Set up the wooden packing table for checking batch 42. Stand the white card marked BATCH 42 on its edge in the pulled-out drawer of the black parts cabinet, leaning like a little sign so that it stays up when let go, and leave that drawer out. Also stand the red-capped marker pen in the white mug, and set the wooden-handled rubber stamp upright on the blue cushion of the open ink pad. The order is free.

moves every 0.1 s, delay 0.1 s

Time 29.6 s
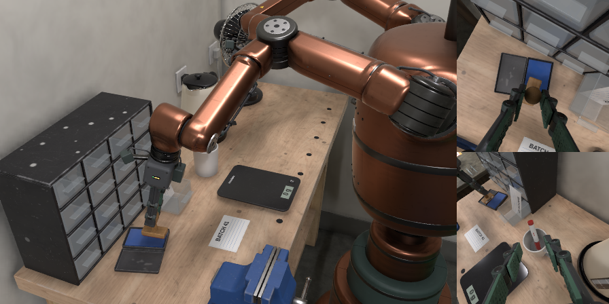C533 R498657543449576459438500578045e592584630 L457684451476597503513500599029e535597509

L486506508
hold
hold
hold
hold
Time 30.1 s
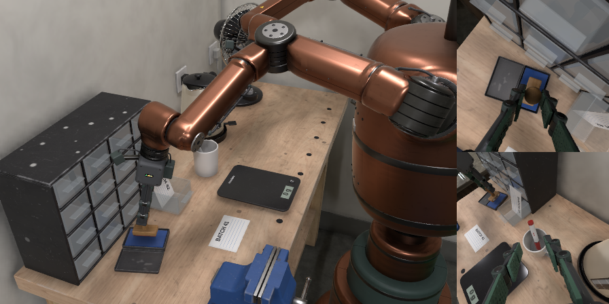C533 R498657543449576459438500578045e592584630 L451686454476597500499500600029e534599509

hold
L501504500
L501507500e500510501
L502511499e500517502
L501511499e500519502
L501509499
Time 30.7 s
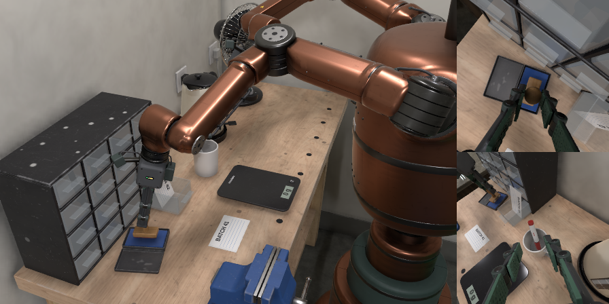C533 R498657543449576459438500578045e592584629 L451688454476597500499500600029e534601509

hold
hold
hold
L500499500500501500528
hold
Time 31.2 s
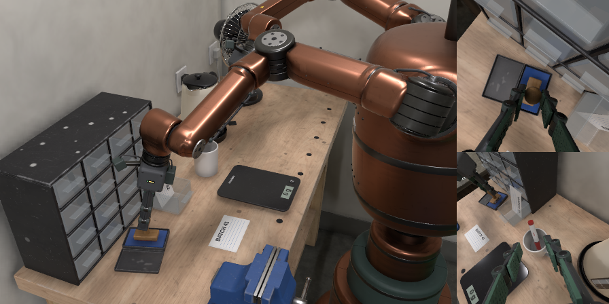C533 R498657543449576459438500578045e592584629 L451690454476597500500500600030e534605510

hold
hold
hold
hold
L501498500
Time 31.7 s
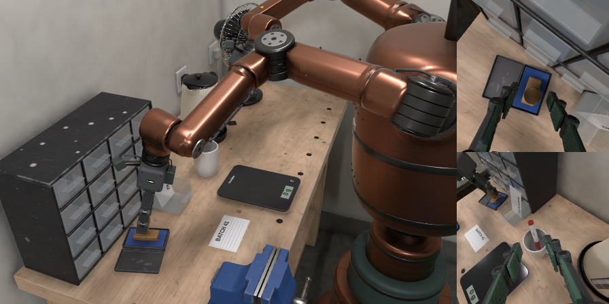C533 R498657543449576459438500578045e592584629 L451690454476597500500500600058e534604510

L502487500
L504474499
L507457497
L511446492
L514442484
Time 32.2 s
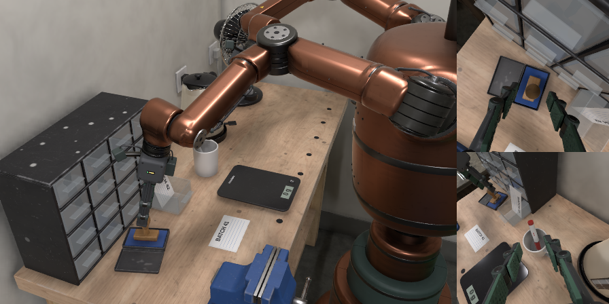C533 R498657543449576459438500578045e592584629 L452681454476597500500500600058e535601511

L517446476
L516457475
L514468479
L509480486
hold
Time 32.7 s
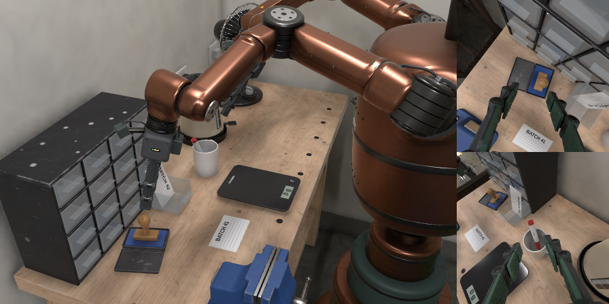C533 R498657543449576459438500578045e592584630 L458663446476597500500500600058e537590510

hold
hold
hold
hold
hold
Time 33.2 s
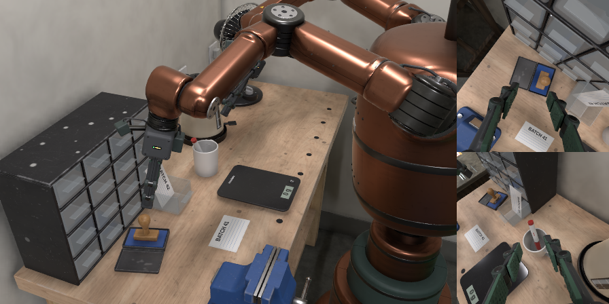C533 R498657543449576459438500578045e592584630 L459661445476597500500500600058e537588509

hold
hold
hold
hold
hold
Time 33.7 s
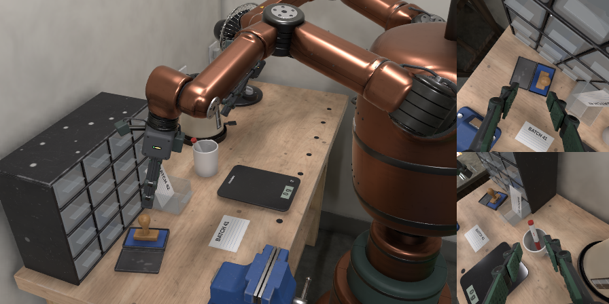C533 R498657543449576459438500578045e592584629 L459661445476597500500500600058e537588509

done
